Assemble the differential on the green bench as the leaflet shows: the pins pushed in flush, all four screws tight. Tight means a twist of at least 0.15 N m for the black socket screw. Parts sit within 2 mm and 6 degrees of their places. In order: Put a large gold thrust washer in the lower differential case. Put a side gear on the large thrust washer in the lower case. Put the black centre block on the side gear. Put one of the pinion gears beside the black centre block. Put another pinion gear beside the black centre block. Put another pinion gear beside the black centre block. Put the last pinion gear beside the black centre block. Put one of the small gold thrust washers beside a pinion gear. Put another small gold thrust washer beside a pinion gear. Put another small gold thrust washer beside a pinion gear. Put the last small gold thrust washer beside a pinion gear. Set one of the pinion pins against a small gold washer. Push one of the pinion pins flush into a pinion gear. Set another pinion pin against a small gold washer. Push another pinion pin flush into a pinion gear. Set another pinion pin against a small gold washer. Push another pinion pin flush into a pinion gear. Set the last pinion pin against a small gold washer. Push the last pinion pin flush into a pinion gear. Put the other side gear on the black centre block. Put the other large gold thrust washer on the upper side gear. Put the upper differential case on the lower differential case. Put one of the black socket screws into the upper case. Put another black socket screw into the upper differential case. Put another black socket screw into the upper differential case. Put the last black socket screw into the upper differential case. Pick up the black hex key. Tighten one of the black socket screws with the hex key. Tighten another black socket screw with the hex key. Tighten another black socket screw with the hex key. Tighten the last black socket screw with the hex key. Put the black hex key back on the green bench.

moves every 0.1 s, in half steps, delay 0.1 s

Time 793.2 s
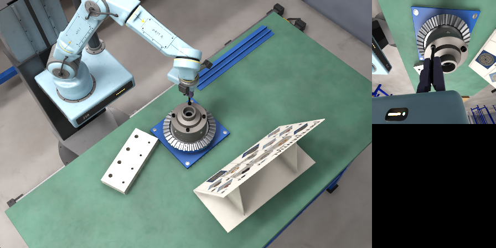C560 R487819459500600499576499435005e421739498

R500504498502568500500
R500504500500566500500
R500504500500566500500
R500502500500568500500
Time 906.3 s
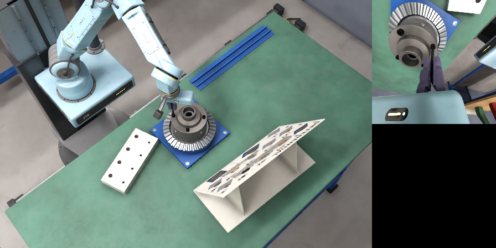C560 R471819446500600500405500532005e427743510

R502504504500566500500
R502504502500566500500
R502504502500566502500
R502504502500566502500
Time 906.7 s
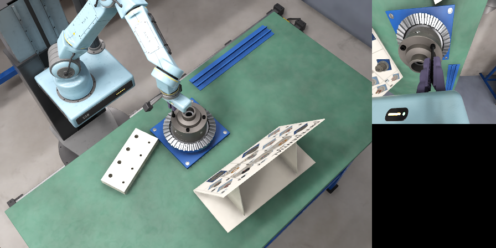C560 R472819446500600500433500574005e430745513

R502502502500566500500
R502504502500564500500
R502504502500552500500
R500504502500538500500
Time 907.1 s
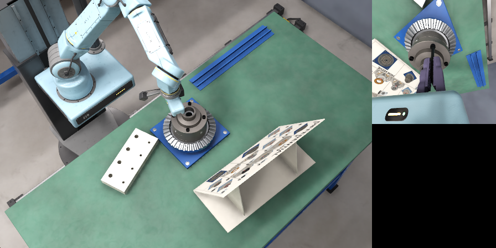C560 R472819447500600499469501595005e432747515

R500504500502520500500
hold
hold
R500500500500500500500
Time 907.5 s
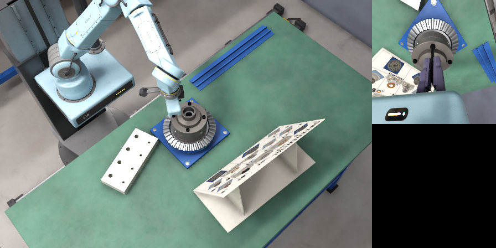C560 R472819447500600500481500598005e433748516

R500496502
R500494502
R500490502
R500488502
R500492502
